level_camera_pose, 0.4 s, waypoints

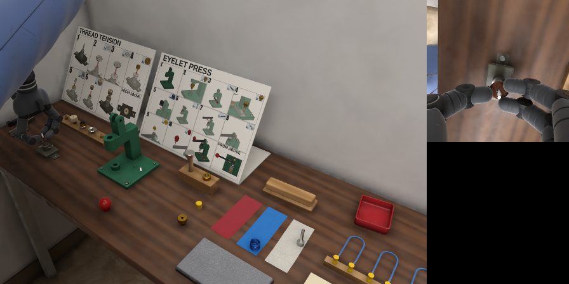R -552 702 997, 0 100 0, 51 0 86, 11, tips 0 -19 158, 15 17 160, -15 12 160. Base. Camera 763, 0 58 81, 100 0 0
R362676499500600500551500586011t500500500i500500500m500500500 B500500500

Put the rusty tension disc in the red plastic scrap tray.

R362674499500600500551500586008t500501499i500499499m500498499
